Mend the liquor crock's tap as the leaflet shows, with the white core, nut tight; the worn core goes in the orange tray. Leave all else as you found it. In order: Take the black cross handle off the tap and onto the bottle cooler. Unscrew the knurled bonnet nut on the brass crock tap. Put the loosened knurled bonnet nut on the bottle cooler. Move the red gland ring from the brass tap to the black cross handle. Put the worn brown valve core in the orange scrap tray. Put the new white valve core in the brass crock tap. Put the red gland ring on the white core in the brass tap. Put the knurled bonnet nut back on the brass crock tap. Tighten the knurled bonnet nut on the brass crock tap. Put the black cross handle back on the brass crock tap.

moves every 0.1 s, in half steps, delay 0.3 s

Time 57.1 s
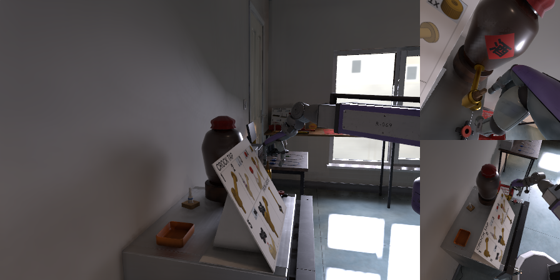C510 R557572546500600500412500547024t515516622i515574623m506536587r492531578l481533570e596524514

R491518496499486502500t500507500i500494500
R497534498t500508499i500495499
R500528500
R501518498t500505500i500499500
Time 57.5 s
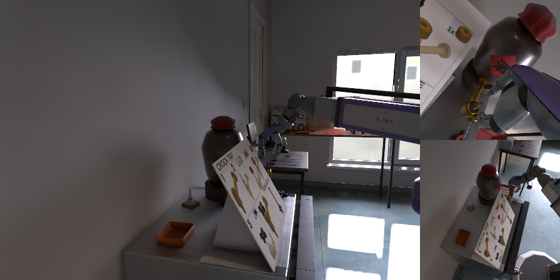C510 R554569544501600500405501530013t515524622i516566623m506536587r492531578l481533570e594521518

Rt500503500i500501500
Rt500503500
Rt500503499
Rt501508498i501493499m500499498r500500498l501499499
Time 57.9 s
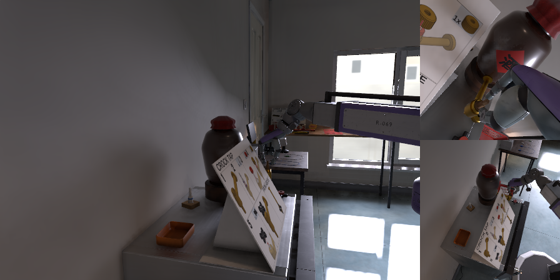C510 R554573544500600500404500530005t515530622i516564622m506536587r492531578l481533570e594524518

Rt499502500i500497499m501500500r499500500l501500501
Rt499502501i500495499m500500501
Rt500501501i501495499r500500501
Rt500503500
Rt500504500i501496499
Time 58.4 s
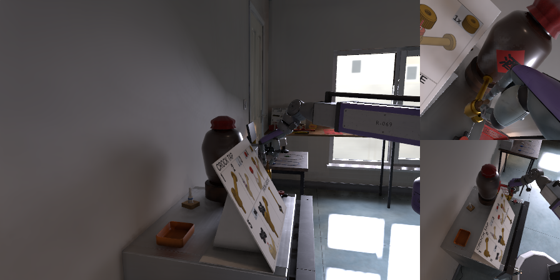C510 R554573544500600500405500530000t515535621i516560622m507536586r491531578l482532570e594524518

Rt500504500i500501500
Rt500503499i500495499m500500499r500500499
Rt501508496i502489497m500499496r500499496l501500497
Rt502513494i503483494m500498496l502499496
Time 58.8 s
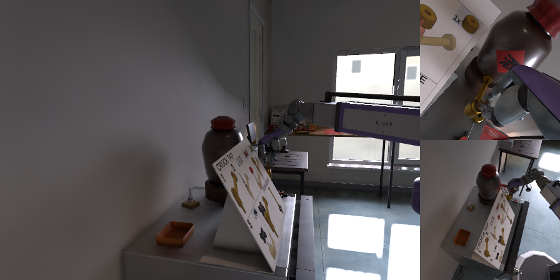C510 R554573544500600500405500530000t515537622i517557621m506536587r492531579l482532571e594524518

Rm500498496r500499496
Rt501514494m500498496r500499496l502499496
Rm500498496r500499496l501499496
Rm501499496r500499496l501499496
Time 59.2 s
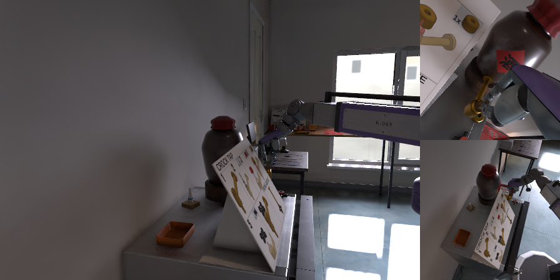C510 R554573544500600500405500530000t515538621i517555621m506535584r492530575l483531567e594524518

Rm501499496r500499496l501499496
Rm500499496r500499496l501500497
Rm500499496r500499496l501500498
R501486498m500499496r500499496l500501498
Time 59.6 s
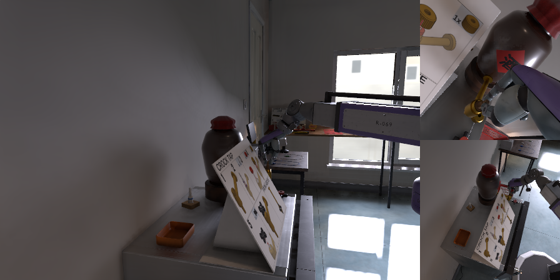C510 R554573544500600500405500530000t515539621i517555621m507533579r492529570l484530561e594524518

R501468498t502514495m500499496r500500496
R500448500m500499496l500501499
R500434500
R493420500m500500497r500500497l500500499
R480410498
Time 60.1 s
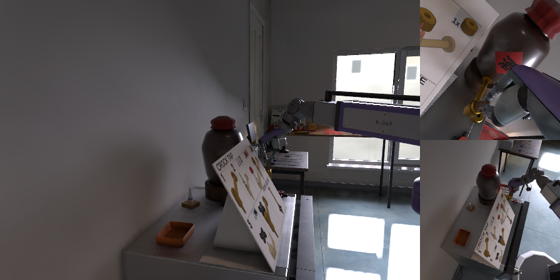C510 R554570544500600500405500530000t514538621i518555621m507532574r492528566l483531558e594520518

R460404494
R445398491
R433398487500502500500t504515494r499501498
R424402483
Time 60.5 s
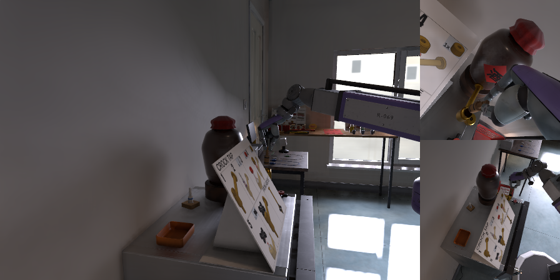C510 R551555544500600500405500530000t514538622i518555621m507532571r492528564l483531556e591507518

R416416473500502500500
R411430464498502499500
R407456449498502496500
R404488435497502493500
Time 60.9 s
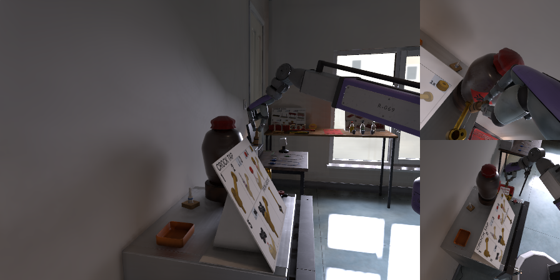C510 R538536542500600500405500531000t515538622i518555621m507532570r492529564l483531556e578491517

R409520424497500493500
R417542419497500493500
R424554417497500490500
R429560418495502489500
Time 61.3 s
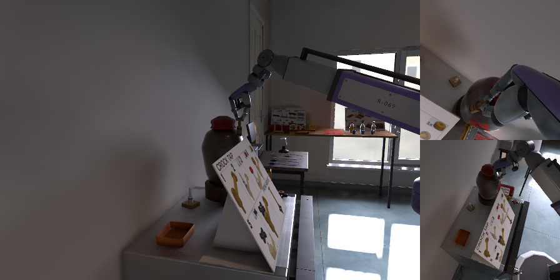C510 R520530532504600498405504532000t515538622i518555621m507532570r492529564l483531556e561487509

R430562419495502489500
R433564418497500490500t505515494i502487495r500500499
R433562418497500490500
R433564418497500490500
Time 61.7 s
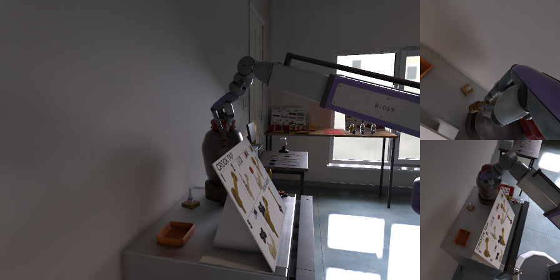C510 R506540516511599496406511532000t515538622i518555621m507532570r492529564l483531556e546495497

R433564418495502489500
R433566418495500489500
R433564418495500489500
R432564420497500490500
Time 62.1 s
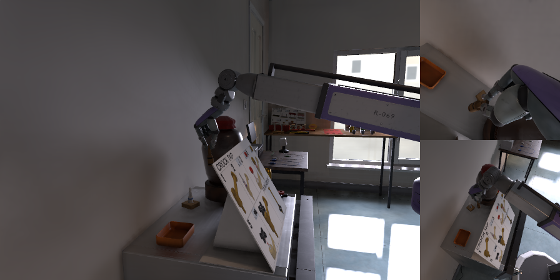C510 R493553501518598494407519532000t516538622i519555621m507532570r492529564l483531556e531504485

R432562420497502490500
R433562418495502489500
R433562418495502489500
R435564419494500491500
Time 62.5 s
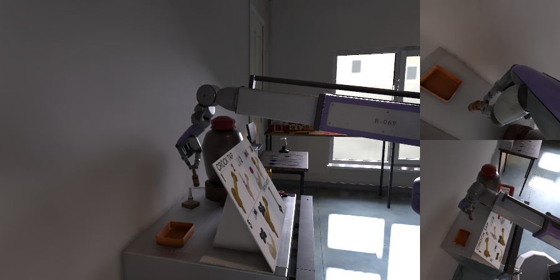C510 R480565485525596491409526532000t516538622i519555621m507532570r492529564l483531556e515514473

R444562433496500492500
R460558452
R478542472500500497500
hold
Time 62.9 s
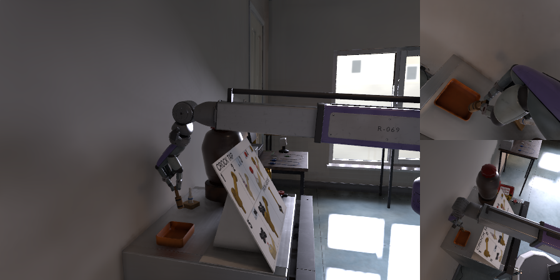C510 R467578470532594488412534532000t516538622i519555621m507532570r492529564l483531556e500523463

hold
hold
Rt505516493
hold
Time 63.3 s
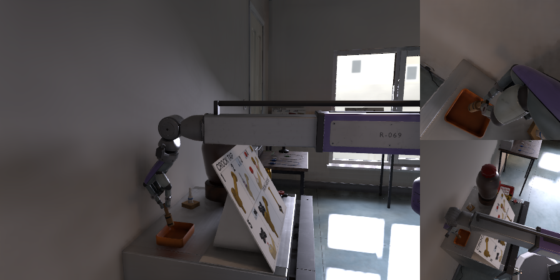C510 R463585465534593488412536532000t516538622i519555621m507532570r492529564l483531556e496528459

hold
R503496502
hold
hold
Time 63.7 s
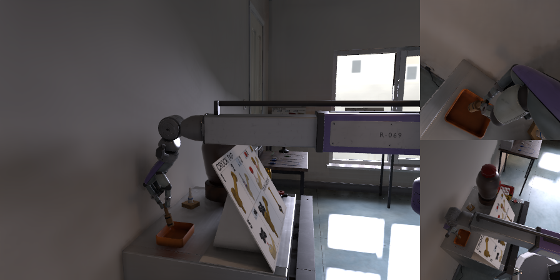C510 R463585465534593488412536532000t517539622i519555621m507532570r492529564l483531556e496528460

hold
R502514501
R502530501499502502500
R502542501
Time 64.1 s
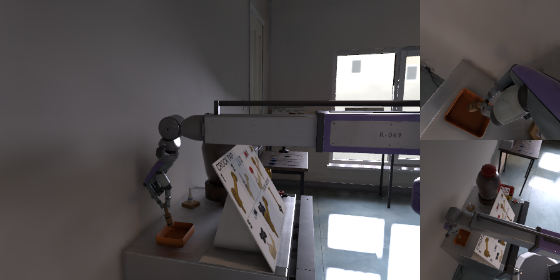C510 R463585465534593488412536532000t517539622i519555621m507532570r492529564l483531556e496528460

R503540500
R503530500
R503520500
hold
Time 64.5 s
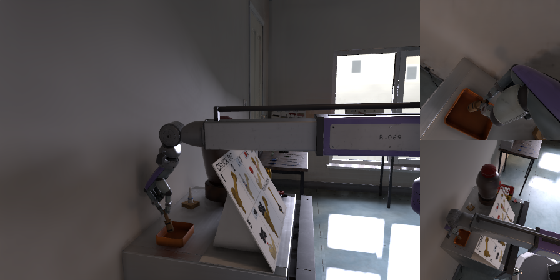C510 R463592465534593487412536532000t518539622i519555621m507532570r492529564l483531556e496534460

hold
hold
R506496499t502511495i501490496
R510496497t501504499i500496499r500500499
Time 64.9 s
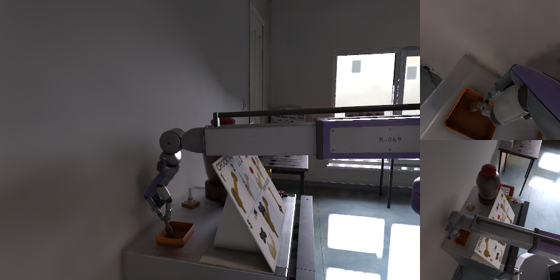C510 R463595465533593487412536532000t518539622i519555621m507532570r492529564l483531556e496537460

R512496496t500499500i499500500r500500499
R515496496t500499500i500501500r499500500
R515496496t500499500r499500500
R513496495t500499499i500501500r500500499
R511496495t501497500i500503501r500500499
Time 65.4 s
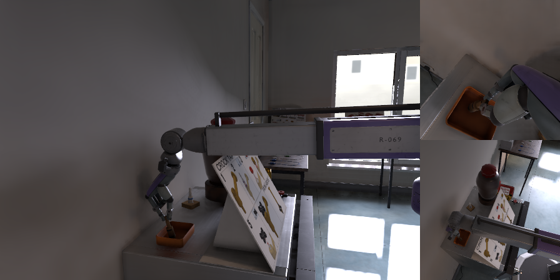C510 R464594464533593487412536532000t517537622i518557621m507532570r492529564l483531556e498536459

R508492499t499493500i498507502m500501506r500500503l500499504
R506480499t499493500i498508501m500502509r500501509l500500509
R504464505t498499500i498502500m500502509l500500506
R508450527500504500500t499500500i499500500m500503509l500502508
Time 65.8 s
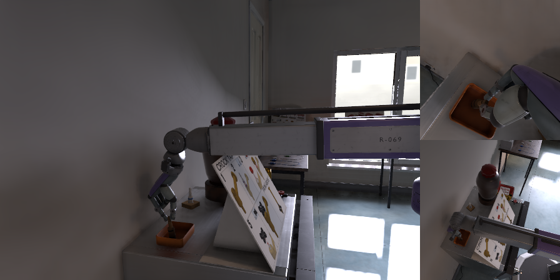C510 R466594464533593487412536532000t518534622i518560622m507532571r492529564l483531556e500536458

R516446558500508500500t499501500i499500500m500502507r499501503
R524458588500512503500m499502505r499501503l500501503
R528472606500514503500r500501503l500501502
R527480615500516503500r500501503l500501502
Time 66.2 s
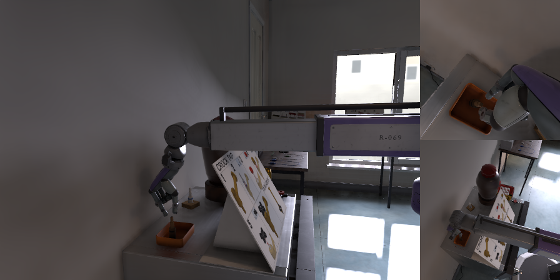C510 R467587466533593487413536534004t516531622i516564623m507535583r492530573l482531566e501529462

R527484617502518501500m500500501l500501502
R527488617503518502500l500500503
R530490617503518502500
R530492617503516502500
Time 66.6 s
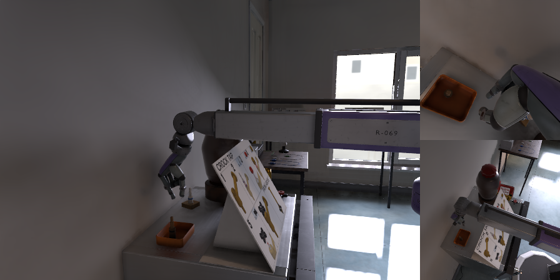C510 R471582486530594484416534542005t515531622i516565623m506536586r492531577l482532568e506526479

R528494616502516501500
R520496617500516500500
R510502615498516496500
R500516590498512496500
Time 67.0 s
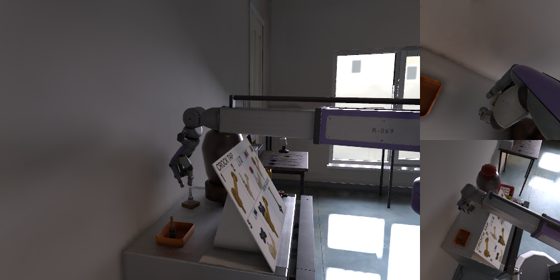C510 R477581508527594482421533551005t515531622i516565623m506536587r491531578l482532571e510525496

R494528560498506496500
R498524528500502497500
hold
hold
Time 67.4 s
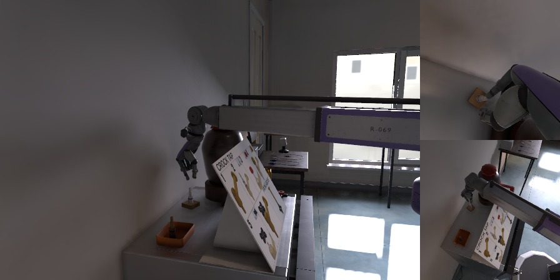C510 R478583527527594477426535558005t515531622i516565623m506536587r491531578l482532571e508527513

hold
hold
hold
hold
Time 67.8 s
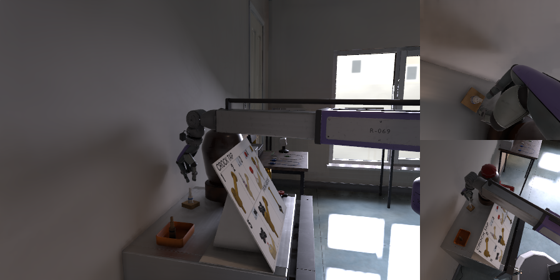C510 R478585530528593477427536558005t515531622i516565623m506536587r491531578l482532571e508528514

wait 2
R498512499
R497528498
R497538498
R501536498
R503526500
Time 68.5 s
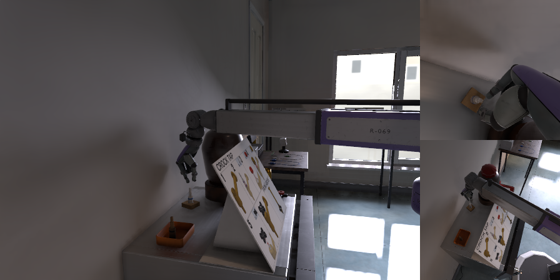C510 R477587529528593477427536558005t515531622i516565623m506536587r491531578l482532571e507530514

R503516500t500501500i500498500
Rt500505500i501495499
R501504498
Rt499504500
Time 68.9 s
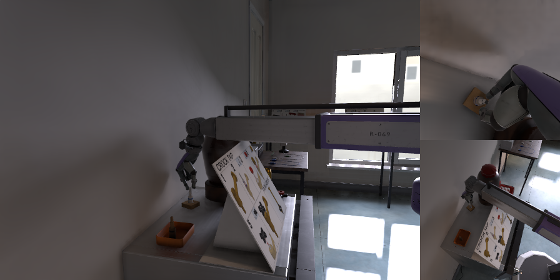C510 R477593529528593477427536558004t515531622i516564623m506536587r491531578l482532571e507535514

R500500500t499504500i499503500
Ri499504501
R500498503t500504500i499504501
R500496503t500504500
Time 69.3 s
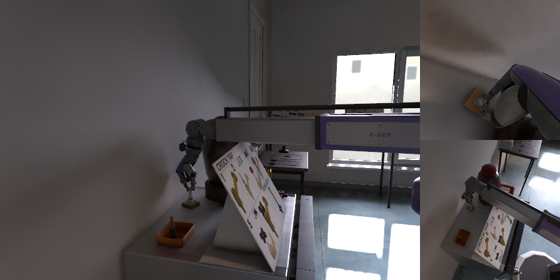C510 R477594529528593477427536558000t515536622i516561622m506536587r491531578l482532571e507536514

R498496503t500504500i500498500
R496496502t500505500i501496499
R496498502i501495499
R498498503i500499500
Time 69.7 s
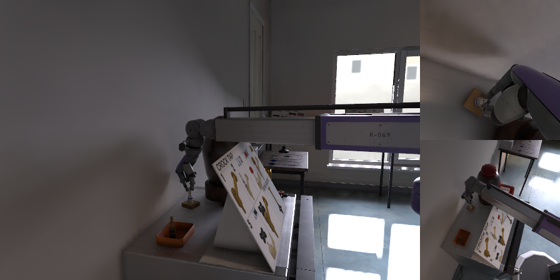C510 R476594530528593477427536558000t515539622i515564622m506536587r491531578l482532571e506536514

Rt500502499i499503501
Rt500506497i499504500m500499499r500500499l501500500
Rt501513495i501495499m501498496r500499496l501500497
Rt501515495i501491498l502499496
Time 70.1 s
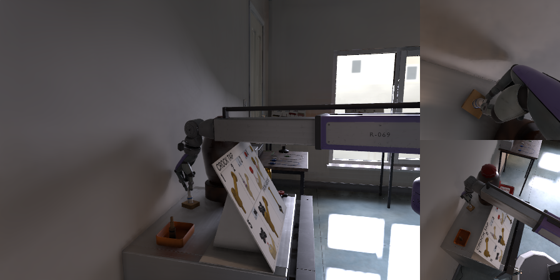C510 R475594530528593477427536558000t515540623i516562622m506537587r491531578l482532571e505536515

Rm500498496r500499496l502499496
Rm500498496r500499496l502499496
Rr500499496l501499496
R501492498504500505500m500498496r500499496l501499496
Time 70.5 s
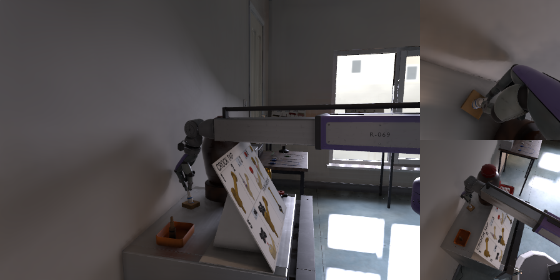C510 R475594530528593477427536558000t516543622i516561622m506537586r492530575l483531567e506536515

R504482498511500513500r500499496l501500496
R505472496514500518500m500498496r500499496
R508470496517500522500m501498496r500499496l500500498
R509460494514498518500m501498496r500499496l500500498
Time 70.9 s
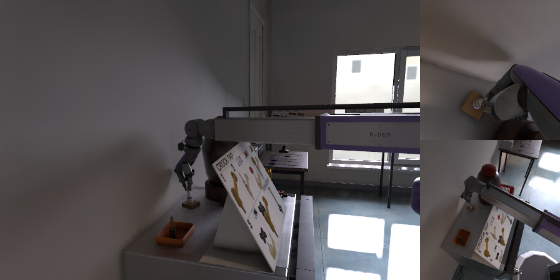C510 R475593531525595480426532559000t517544622i516562622m506537584r492529571l484530561e507535513

R513444492509496511500
R521422488504492505500t499511495m500498496r500500496l500501499
R533402482500488503500
R543390477502484501500
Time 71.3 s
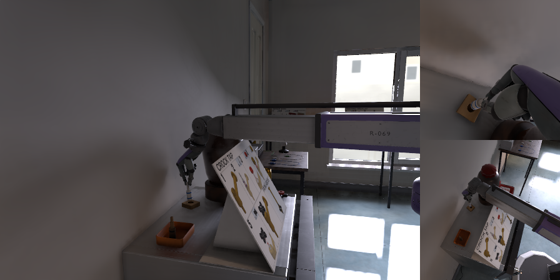C510 R476586530515598489422518560000t517545622i516562622m506537583r492528567l483530558e514531508

R552386475502482501500
R559388478500482500500
R566392483499484502500t499510496i502491498m501499496r500501498l501500500
R570396491499484502500
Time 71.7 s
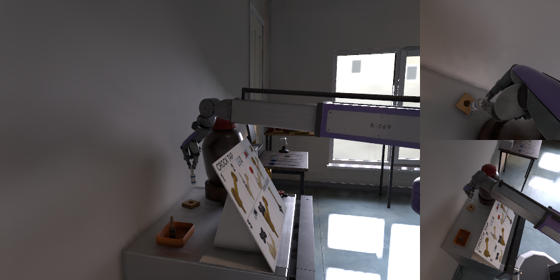C510 R483567526514599492417516553000t517545622i516563622m506537582r492528565l483531557e522515505

R576400497500486500500
R580404508500488500500
R588408518500490500500
R591418530499490502500
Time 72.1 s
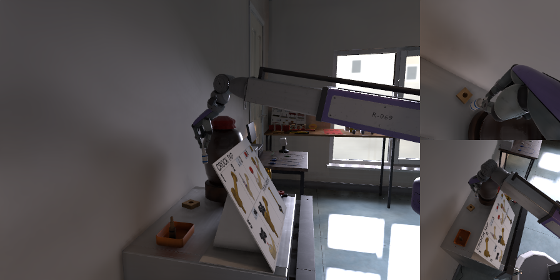C510 R496547524514599493412515544000t516545622i517563622m506537581r492529564l483531556e535499504

R596430541499492502500m500499496
R601450552500492503500
R606474558500492503500
R604506557502492504500m500499496
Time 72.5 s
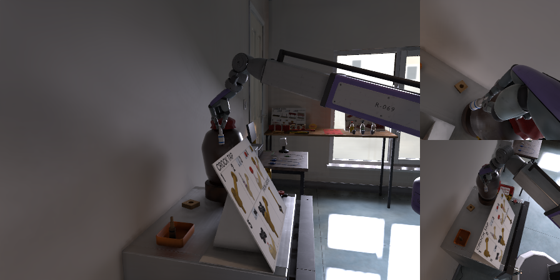C510 R512531529512599495409514539000t516545622i517562622m506537581r492529564l483531556e551486508

R599540551502494504500
R592566540502494504500
R585582529500494503500m501499496
R582590519502494501500
